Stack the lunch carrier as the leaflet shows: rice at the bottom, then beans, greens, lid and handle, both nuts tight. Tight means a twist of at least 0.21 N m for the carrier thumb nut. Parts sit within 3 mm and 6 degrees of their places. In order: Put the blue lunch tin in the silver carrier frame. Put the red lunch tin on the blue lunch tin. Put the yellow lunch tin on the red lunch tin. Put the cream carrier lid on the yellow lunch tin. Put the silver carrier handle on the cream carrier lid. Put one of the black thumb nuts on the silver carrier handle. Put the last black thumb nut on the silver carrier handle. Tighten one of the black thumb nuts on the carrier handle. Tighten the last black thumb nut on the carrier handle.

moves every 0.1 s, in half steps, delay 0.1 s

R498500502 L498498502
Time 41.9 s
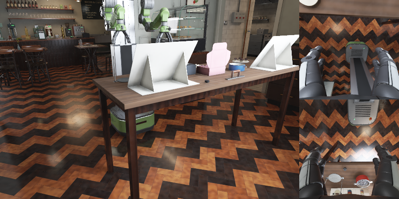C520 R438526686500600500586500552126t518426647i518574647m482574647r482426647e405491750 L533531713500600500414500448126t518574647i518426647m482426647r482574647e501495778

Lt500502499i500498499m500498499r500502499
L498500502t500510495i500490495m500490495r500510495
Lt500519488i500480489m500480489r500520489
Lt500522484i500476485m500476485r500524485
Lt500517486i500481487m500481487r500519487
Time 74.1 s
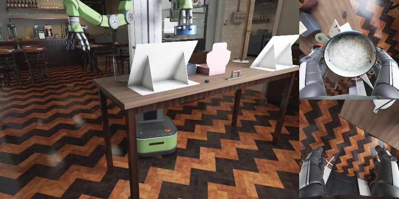C520 R388526560500600500585500448126t518426647i518574647m482574647r482426647e431487620 L544499547500600500500500400113t519567647i518439648m482439648r482566646e548463619

L368496523498514500500i502549497m502548497r502446498
L369496530500514500500i502549497m502548497r502446498
L371496536500514502500i502549497m502548497r502446498
L374496544500514502500i502549497m502549497r502446498
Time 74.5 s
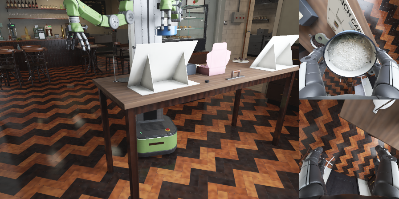C520 R388526560500600500585500448126t518426647i518574647m482574647r482426647e431487621 L517499552501600500490500401113t519567647i518439648m482439648r482566646e536464622

L376496551500514502500i502549497m502549497r502446498
L380496559500514502500i502549497m502548497r502446498
L383496564498514502500i502549497m502548497r502446498
L385504566498514502500i502549497m502549497r502446498
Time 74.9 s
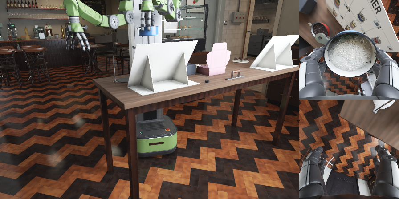C520 R388526560500600500585500448126t518426647i518574647m482574647r482426647e431487620 L492499562500600500480500402112t519567647i518439648m482439648r482566646e525465627

L386514568500512502500i502549497m502549497r502446498
L392532566500512500500i502549497m502548497r502446498
L399552561500514500500i502549497m502548497r502446498
L417576551500516502500i502549497m502548497r502446498
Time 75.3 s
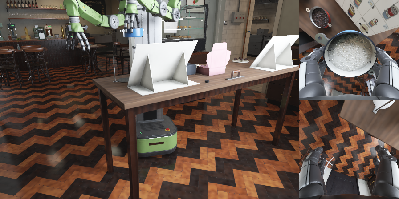C520 R388526560500600500585500448126t518426647i518574647m482574647r482426647e431487620 L468504576501600499471500404112t519567647i518439648m482439648r482566646e514471632

L439598540500514502500i502549497m502549497r502446498
L465600526500510502500i502549497m502549497r502446498
L485584514498506502500i502549497m502548497r502446498
L499554504498504502500i502549497m502548497r502446498
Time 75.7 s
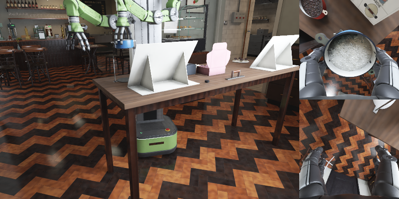C520 R388526560500600500585500448126t518426647i518574647m482574647r482426647e431487620 L456523583501600500463501407112t519567647i518439648m482439648r482566646e510484634

L503528503i502549497m502548497r502446498
L504508501i502549497m502548497r502446498
L502500502i502549497m502548497r502446498
Li502549497m502548497r502446498
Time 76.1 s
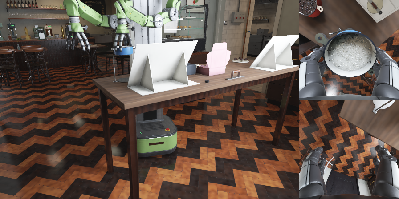C520 R388526560500600500585500448126t518426647i518574647m482574647r482426647e431487620 L456529583500600500462500408112t519567647i518439648m482439648r482566646e510487635

Li502549497m502548497r502446498
Li502549497m502548497r502446498
Li502549497m502548497r502446498
Li502549497m502548497r502446498
Li502549497m502548497r502446498
L503496503i502549497m502548497r502446498
L505496505i502549497m502548497r502446498
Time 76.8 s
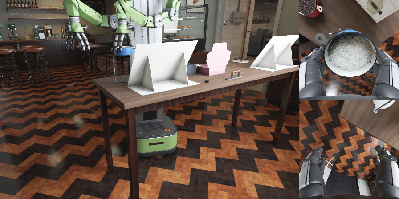C520 R388526560500600500585500448126t518426647i518574647m482574647r482426647e431487620 L456530583500600500462500408112t519567647i518439648m482439648r482566646e510487635

Li502549497m502548497r502446498
Li502549497m502548497r502446498
Li502549497m502548497r502446498
Li502549497m502548497r502446498
L503500503i502549497m502548497r502446498
L503522503i502549497m502548497r502446498
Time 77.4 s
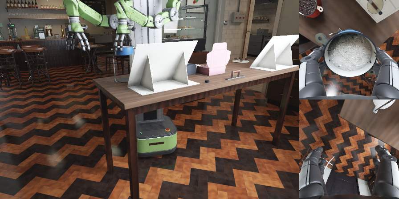C520 R388526560500600500585500448126t518426647i518574647m482574647r482426647e431487620 L457530583500600500462500408112t519567647i518439648m482439648r482566646e511487635

L503542503i503549497m503548497r502446498
L503546503i503549497m503548497r502446498
L500536502i503549497m503548497r503446498
L501524504i503549497m503548497r503446498
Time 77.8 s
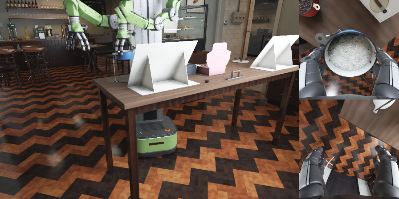C520 R388526560500600500585500448126t518426647i518574647m482574647r482426647e431487620 L457539583500600500462500408112t519567647i518439648m482439648r482566646e512492636

L501514504i503549497m503548497r503446498
L503506503i503549497m503548497r503446498
Li503549497m503548497r503446498
Li503549497m503548497r503446498
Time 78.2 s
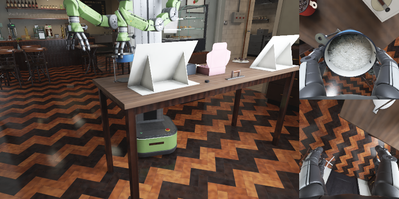C520 R388526560500600500585500448126t518426647i518574647m482574647r482426647e431487620 L457541583500600500462500408112t519567647i518439648m482439648r482566646e512492636

Li503549497m503548497r503446498
L503500503i503549497m503548497r503446498
L503526503i503549497m503548497r503446498
L503558503i503549497m503548497r503446498
L503580503i503549497m503548497r503446498
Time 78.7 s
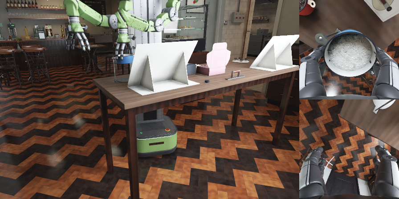C520 R388526560500600500585500448126t518426647i518574647m482574647r482426647e431487620 L457547583500600500462500408112t519567647i518439648m482439648r482566646e512494636

L503586503i503549497m503548497r503445498
L501586504i503548497m503548497r503445498
L503584503i503549497m503548497r503445498
L503572503i503549497m503548497r503445498
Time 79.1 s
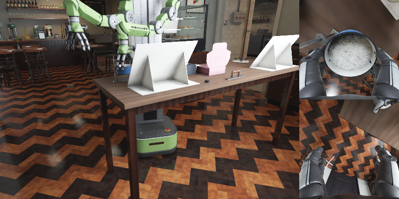C520 R388526560500600500585500448126t518426647i518574647m482574647r482426647e431487620 L457565583501600500462501408112t519567647i518439648m482440648r482566646e512498637

L503558503t498483504i502537500m502537500r502458502
L501532504t499494502i501512502m501512502r501486503
Lt500501500i500499500m500499500r500501500
L503500503i500499500m500499500
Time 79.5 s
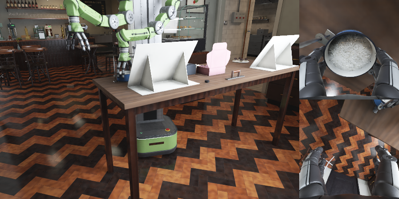C520 R388526560500600500585500448126t518426647i518574647m482574647r482426647e431487620 L457573583500600500462500408115t519569647i518438648m482438648r482567646e512498636

Lt500501500i500498500m500499500r500501500
Lt500501500i500498500m500498500r500501500
Lt500503501i500497501m500497501r500503501
hold
Lt500501500r500501500
Lr500499500
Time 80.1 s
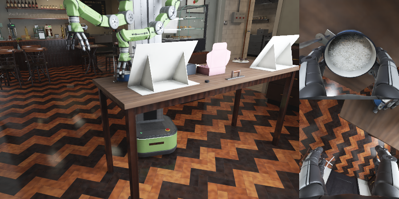C520 R388526560500600500585500448126t518426647i518574647m482574647r482426647e431487620 L457573583500600500462500408125t519574647i518433648m482434648r482571647e512498636

Lt500504498i500494499m500494499r500504499
Lt500506497i500490497m500490497r500507498
Lt499504498i500491497m500491497
Li500495497m500494497
hold
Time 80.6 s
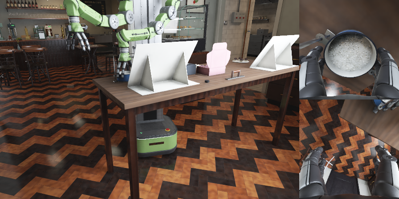C520 R388526560500600500585500448126t518426647i518574647m482574647r482426647e431487620 L457573583500600500462500408126t519579645i518425646m482426646r482577645e512498636

Lm500498499
hold
Li500499500
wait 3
L502496502
hold
hold
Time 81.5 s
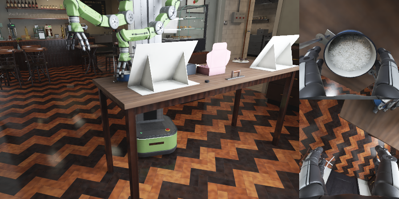C520 R388526560500600500585500448126t518426647i518574647m482574647r482426647e431487620 L457573583500600500462500408126t518579645i518422644m482422644r482578645e512498636

hold
L501466504
L501428504
L500392502
L502374502
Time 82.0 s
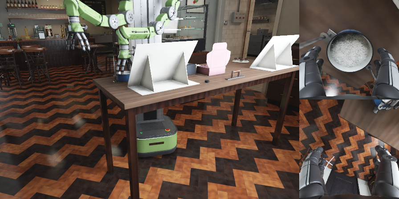C520 R388526560500600500585500448126t518426647i518574647m482574647r482426647e431487620 L457564583500600500462499408126t518579645i518422644m482422645r482578645e513498637

L502364502
L504370501t500501499i500499499m500499499r500501499
L513390501i500498499m500498499r500502499
L529414502502498498500i500499499m500499499
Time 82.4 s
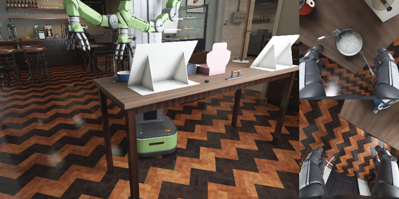C520 R388526560500600500585500448126t518426647i518574647m482574647r482426647e431487620 L457538583499600499462499408126t518579644i518422644m482422644r482578644e512492636

L566438500502496498500t500504497i500495497m500495497r500505497
L600456499502496500500t500501499i500499499m500498499r500501499
L624476498502496500500t500506496i500494496m500494496r500506496
L633490498
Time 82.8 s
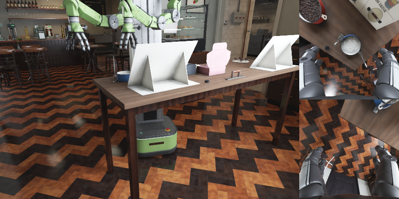C520 R388526560500600500585500448126t518426647i518574647m482574647r482426647e431487620 L471526582499600499464499407126t518582642i518419642m482418642r482581642e522490639

L618500499
L592504499
L551504501
Le513452512
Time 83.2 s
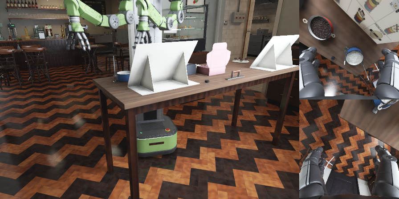C520 R389526560500600500585500448126t518426647i518574647m482574647r482426647e431487620 L493526581498600500465499406126t518586639i518414639m482414639r482586639e532491643

L504500501
hold
hold
hold
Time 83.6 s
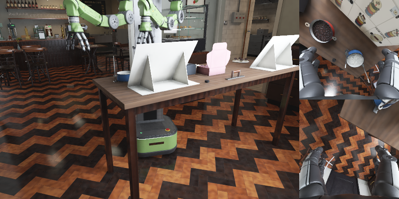C520 R388526560500600500585500448126t518426647i518574647m482574647r482426647e431487620 L494526581499600500465500406126t518586639i518414639m482414639r482586639e532491643

hold
L503500503
hold
hold
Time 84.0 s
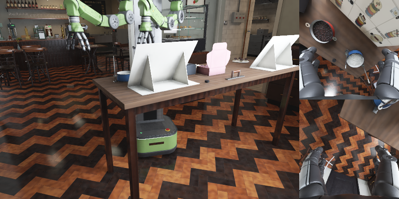C520 R388526560500600500585500448126t518426647i518574647m482574647r482426647e431487620 L494527581500600500465500406126t518586639i518414639m482414639r482586639e533491643

hold
hold
B497498502
B488493509
B474485519
